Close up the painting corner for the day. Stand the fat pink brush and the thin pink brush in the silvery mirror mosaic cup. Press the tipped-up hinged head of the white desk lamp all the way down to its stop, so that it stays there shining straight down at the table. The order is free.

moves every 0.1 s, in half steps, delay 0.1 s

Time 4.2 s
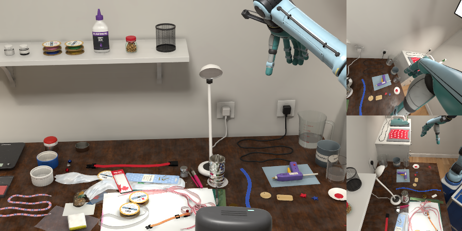C526 R586642625500600500568500573114t518487647i525624648m505625649r485625645l467623622e632638529

hold
Rm500498500
Ri497500500m500477498r500488501l500497501
Ri495500500m500448482r500451492l502474508
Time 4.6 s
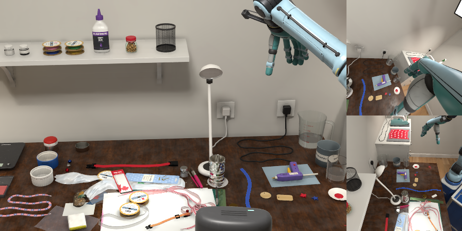C526 R586642625500600500568500573114t518487647i525624648m505623649r485625645l467623622e632638529

Ri494500499m502435454r502430465l507437495
Rm503453449r503440437l509428462
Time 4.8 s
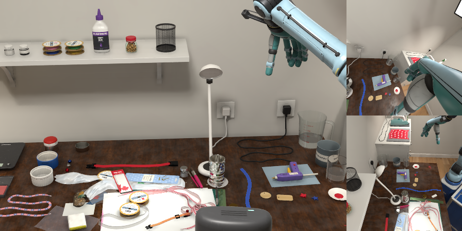C526 R586642625500600500568500573099t518487647i521623648m504585640r485592643l468607628e632638529

R500500500m502480463r503472444l505454445
Rm501495485l502486455
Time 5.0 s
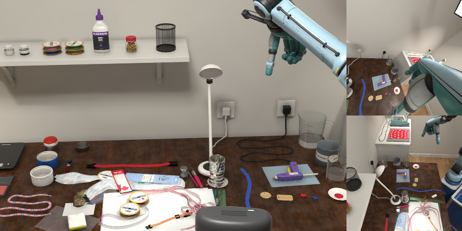C526 R586642625500600500568500573082t518487647i519620649m507554601r488549597l474549604e632638529

Rm500498492l500502483
Ri499501500m500500495r500500498l501501493
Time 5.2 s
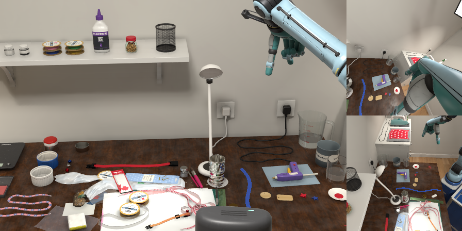C526 R586642625500600500568500573081t518487647i519619649m507552593r488548580l474546575e632638529

R491502515504496498500t500503501i499498500m500500496r500500499l501500497
R477504538510490497500t500507501i500494500
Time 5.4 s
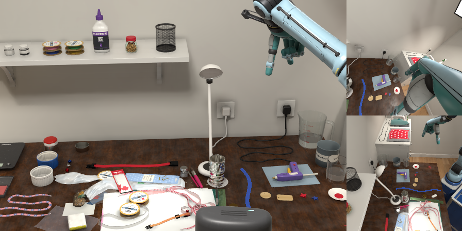C526 R586642625500600500568500573081t518487647i518619649m507552589r488548579l475547572e632638529

R461510567517480493500t500510501i500491500
R447514592523474492500t500511500i500490499
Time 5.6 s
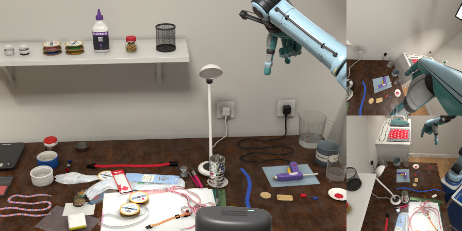C526 R584642629501600503566497575073t518492648i518614650m507552589r488548579l475546571e631638530

R437516605527470490500t500511500i500490500
R433518615529468490500t500511500i500490500
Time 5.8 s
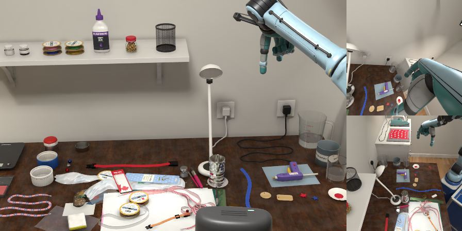C526 R580643637503599510560490580063t518499648i518608649m507552589r488548579l475546571e629638532

R433520617529468490500t500511500i500490500
R433520617529468490500t500511500i500489500
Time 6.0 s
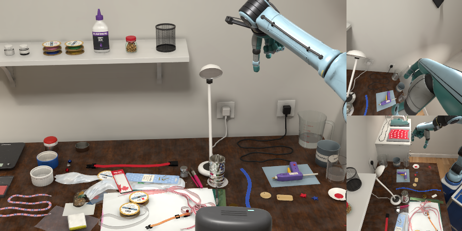C526 R574645647505598517551482584053t518506648i518601649m507552589r488548579l475546571e626639535

R433522617529468490500t500510500i500489500
R433522617529468490500t500510500i500489500
